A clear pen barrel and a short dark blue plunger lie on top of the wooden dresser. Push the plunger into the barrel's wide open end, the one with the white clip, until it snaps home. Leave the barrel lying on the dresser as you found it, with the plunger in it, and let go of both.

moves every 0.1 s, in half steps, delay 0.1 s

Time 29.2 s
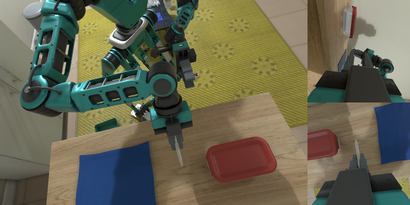C562 R493635282508590458402500481010e416590306 L508624332518500402500400500028e517643454

R492566497 L496500536
R500550500 L497498522
R504536502502500500500 L499500508
R502524502
R500516500500500500500 L500500500
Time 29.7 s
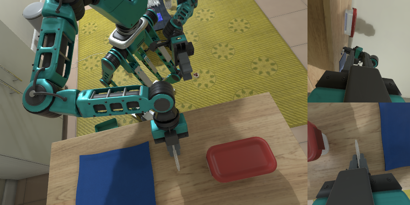C562 R493648282508591459402500481010e415593307 L507624337518500402500400500028e517644459

R500508500
hold
hold
hold
R500500500500500500515
R500500500500500500504
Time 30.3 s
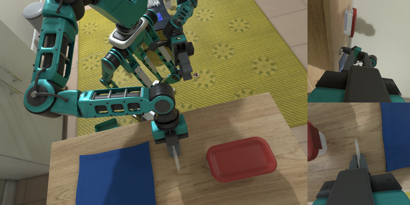C562 R493649282508591459402500481013e415594307 L507624337518500402500400500028e517644459

hold
hold
hold
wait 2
R504498500
R506498501
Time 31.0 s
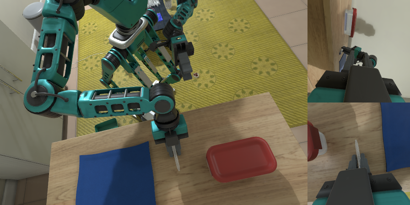C562 R493649282508591459402500481014e415594307 L507624337518500402500400500028e517644459

R506496501
R504494500
hold
hold
hold
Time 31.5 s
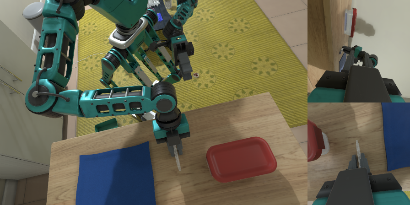C562 R494648282508591459402500481014e416594307 L507624337518500402500400500028e517644459

R504500502
R506498503
hold
hold
hold
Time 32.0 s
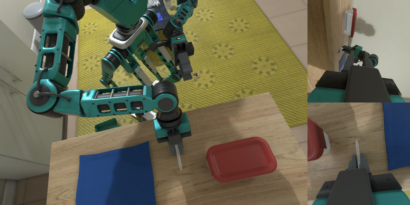C562 R495648283508591459402500481014e417594307 L507624337518500402500400500028e517644459

hold
hold
R500500500500500500512
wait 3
R500490500500500500521
R502474500
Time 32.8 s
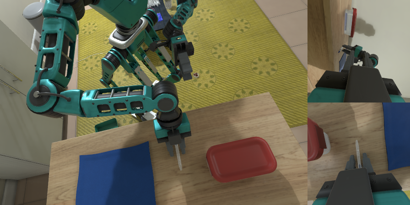C562 R495648283508591459402500481030e417594306 L507624337518500402500400500028e517644459

R501458506
R498448516
R493442527
R491440543
R490446547
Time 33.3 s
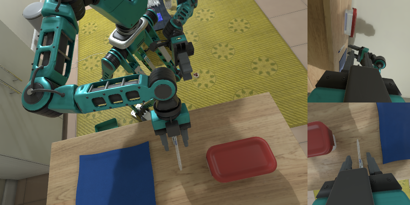C562 R494634287508591458402500481047e416589306 L507624337518500402500400500028e517644459

R491452543
R492468529
R497486512
R500498502
hold
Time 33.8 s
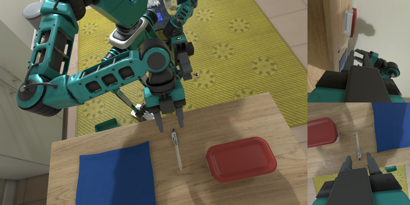C562 R492625296508591458402500481047e416587305 L507624337518500402500400500028e517644459

hold
hold
hold
hold
hold
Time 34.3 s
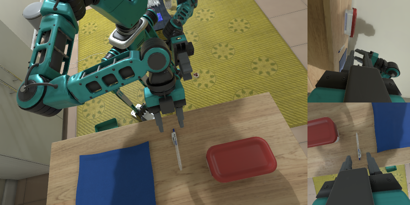C562 R492625296508591459402500481047e416587305 L507624337518500402500400500028e517644459

hold
hold
hold
hold
hold
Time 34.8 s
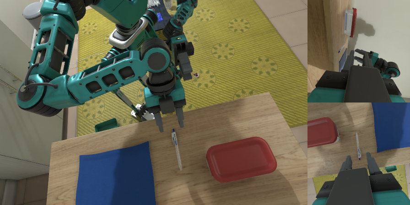C562 R492625296508591459402500481047e416587305 L507624337518500402500400500028e517644459

done
